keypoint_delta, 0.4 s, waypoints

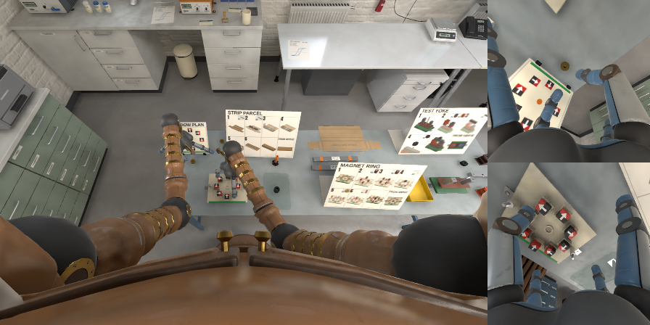R -49 1002 424, 0 100 0, 100 0 1, 173, tips 0 -96 183, 117 0 178, 0 97 183, -117 0 178. L -322 972 546, 0 100 0, 0 0 -100, 45, tips 0 32 178, 146 0 158, 0 -32 179, -146 0 157. Base. Head 0 63. Camera 1105, 0 89 45, 100 0 0

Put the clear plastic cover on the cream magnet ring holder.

R500500500477500500523500500t500486496i493500501m500512496r507500501 L500500500500500495500500504t500500500i499500500m500500500r500500501 B500500500
